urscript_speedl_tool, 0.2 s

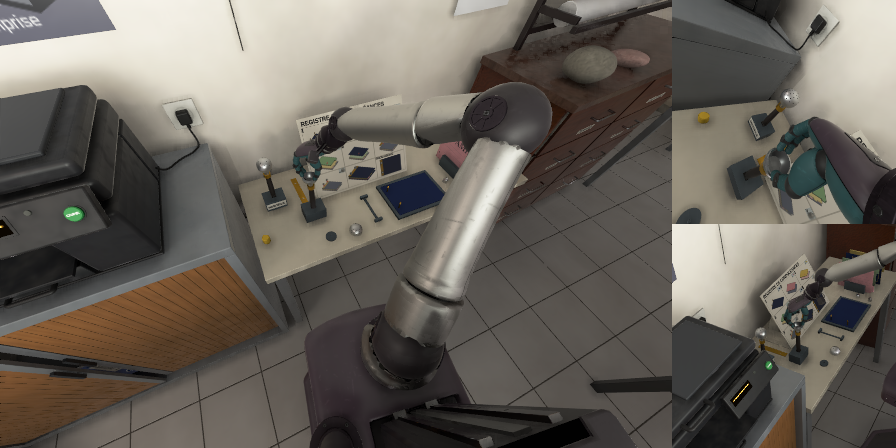R -85 568 579, -1 100 0, -86 0 50, 31, tips 15 25 124, 23 68 125, 6 72 125, -10 42 56, -22 42 51. Camera 777, 0 82 57, 100 0 0

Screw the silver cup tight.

speedl(in_tool([-0.001, 0.002, 0.000, -0.01, 0.01, 1.24]), a=5)
rq_move(212)
set_thumb([0.000, 0.000, 0.000])
set_index([0.000, 0.000, 0.000])
set_middle([0.000, 0.000, 0.000])
set_ring([0.000, 0.000, 0.000])
set_little([0.000, 0.000, 0.000])
